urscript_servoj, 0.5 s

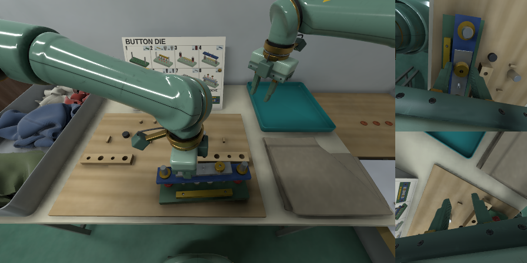R joints 119 32 -109 79 -104 101 -119, 579 -201 198, 0 0 -100, -74 -67 0, 39. L joints 115 16 -103 121 124 -90 36, 356 23 139, 0 0 -100, 100 -4 0, 34. Torso joints 269. Base. Head 0 50. Camera 172 0 499, 64 0 -77, 0 -100 0
servoj([2.0798, 0.5520, -1.9106, 1.3851, -1.8101, 1.7654, -2.0798]) # right
rq_move(163) # right
servoj([2.0016, 0.2863, -1.8015, 2.1078, 2.1617, -1.5682, 0.6260]) # left
rq_move(176) # left
set_torso([0.269])
set_base([0.000, 0.000, 0.0000])
set_head([-0.0019, 0.8742])

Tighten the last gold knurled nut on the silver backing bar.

servoj([2.0806, 0.5527, -1.9103, 1.3860, -1.8101, 1.7656, -2.0794]) # right
servoj([2.2106, 0.2174, -1.9909, 2.1082, 2.1904, -1.2891, 1.6645]) # left
set_head([-0.0030, 0.8742])
